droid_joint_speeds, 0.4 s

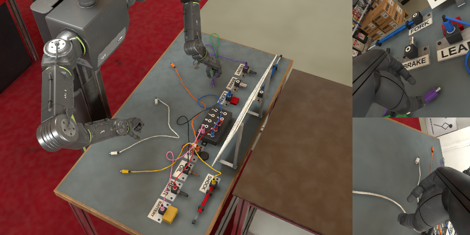R joints 87 58 -145 128 15 -7 -6, 292 -142 91, 39 16 -91, -39 92 -1, 11, tips 13 23 105, 13 56 105, 5 36 62, -8 34 55, -18 33 50. L joints 64 66 -114 112 12 -59 113, 423 337 52, 0 0 -100, -89 -46 0, 13, tips 13 -22 105, 13 -57 105, 5 -37 62, -9 -34 55, -17 -33 50. Torso joints 792. Base. Camera 900 -896 1381, -31 55 -78, 89 46 -3

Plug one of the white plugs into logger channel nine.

[0.01, 0.12, 0.05, -0.03, 2.58, -0.12, -2.58, 0.86, 0.000, 0.000, 0.000, 0.000, 0.000, 0.000, 0.000, 0.000, 0.000, 0.000, 0.000, 0.000, 0.000, 0.000, 0.000, 0.02, 0.01, 0.00, 0.02, 0.01, -0.01, -0.02, 0.84, 0.000, 0.000, 0.000, 0.000, 0.000, 0.000, 0.000, 0.000, 0.000, 0.000, 0.000, 0.000, 0.000, 0.000, 0.000, -0.008, 0.000, 0.000, 0.000]
